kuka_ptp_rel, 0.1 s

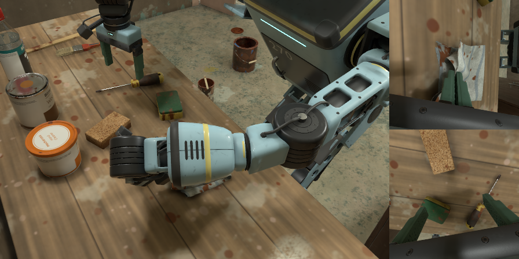R joints 142 33 -96 88 -75 95 -147, 559 -171 152, 0 -1 -100, 38 -93 1, 100. L joints 117 13 -84 42 118 -110 -62, 574 109 41, -57 -30 -76, -82 21 53, 2. Torso joints 307. Camera 824 600 672, -39 -62 -68, -85 53 0

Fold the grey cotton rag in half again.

L: PTP_REL {A1 0.11, A2 2.84, A3 0.78, A4 5.62, A5 -0.06, A6 2.40, A7 2.27}
L: GRIP(1.6)
